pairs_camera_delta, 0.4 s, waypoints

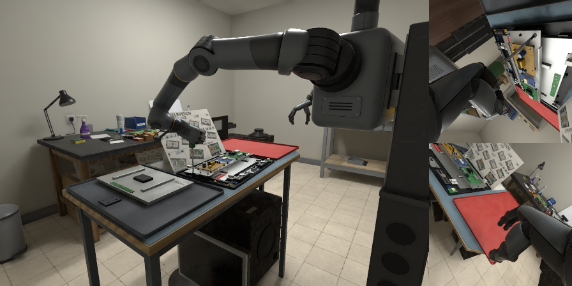R 507 -124 1379, 1 98 22, -98 -4 22, 63, tips 16 7 123, 27 86 125, 6 86 125, -16 86 121. L -53 -24 1030, 51 4 86, -74 -48 46, 0, tips 23 -35 94, 25 -41 68, 6 -39 66, -13 -36 59. Base. Camera 370, -1 -98 -22

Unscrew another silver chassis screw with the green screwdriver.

R: position x=-1 y=+0 z=+0 grip=-1 thumb thumb_x=+0 thumb_y=+1 thumb_z=+0 index index_x=+0 index_y=-1 index_z=+0 middle middle_x=+0 middle_y=+1 middle_z=+0 ring ring_x=+0 ring_y=+0 ring_z=+0 | L: position x=-18 y=+0 z=+11 rotation rx=-0.3 ry=-17.3 rz=-3.9 thumb thumb_x=+0 thumb_y=-1 thumb_z=+0 index index_x=+0 index_y=+1 index_z=-2 middle middle_x=+0 middle_y=-2 middle_z=-1 ring ring_x=+0 ring_y=-2 ring_z=+1 | base forward=+0 left=+0 turn_left=+0.0
